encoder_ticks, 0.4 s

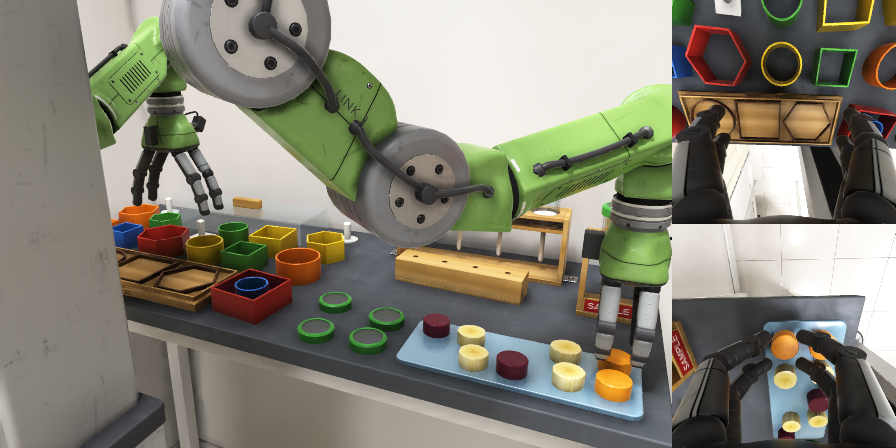R joints 41 -22 56 67 137 124 -84, 359 -436 44, 0 0 -100, -100 0 0, 27, tips 18 -21 147, 18 22 147, -18 22 147, -18 -22 147. L joints 12 -34 67 82 116 153 -166, 394 262 137, 0 0 -100, 0 -100 0, 126, tips 18 74 147, 18 -74 147, -18 -74 147, -18 74 147. Torso joints 819. Base. Camera -295 -391 387, 85 43 -31, 44 -90 -2
2511,1793,2682,2807,3603,3461,1093,27,18,-21,147,18,22,147,-18,22,147,-18,-22,147,2182,1660,2813,2976,3363,3789,158,126,18,74,147,18,-74,147,-18,-74,147,-18,74,147,819,0,0,2048

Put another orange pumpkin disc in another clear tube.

2509,1802,2654,2805,3623,3429,1114,26,18,-21,147,18,21,147,-18,21,147,-18,-22,147,2182,1659,2813,2977,3363,3789,157,126,18,74,147,18,-74,147,-18,-74,147,-18,74,147,819,0,0,2048
